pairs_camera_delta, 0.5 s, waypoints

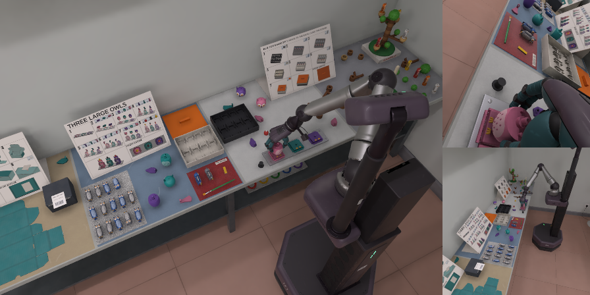R 268 1 1781, 5 56 82, -98 20 -8, 44, tips 14 15 124, 24 74 125, 6 75 125, -10 43 56, -22 42 50. Base. Camera 1526, -5 -58 -81

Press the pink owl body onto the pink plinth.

position x=+1 y=+6 z=+8 rotation rx=+0.2 ry=-0.3 rz=+0.2 grip=-15 thumb thumb_x=+3 thumb_y=+29 thumb_z=-7 index index_x=-1 index_y=-15 index_z=-3 middle middle_x=-1 middle_y=-15 middle_z=-4 ring ring_x=+0 ring_y=+0 ring_z=+0 little little_x=+0 little_y=+0 little_z=+0 | base forward=+0 left=+0 turn_left=+0.0
